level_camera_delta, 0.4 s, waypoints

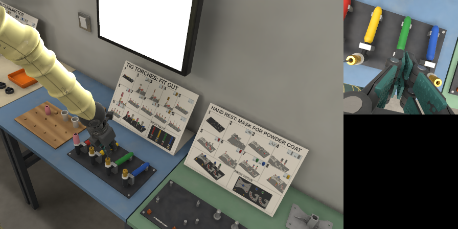R -154 863 791, 18 95 25, 82 0 -58, 2. Base. Camera 1026, 6 64 76, 100 -10 0

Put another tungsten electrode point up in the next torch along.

R500504500500500500498 B501500500
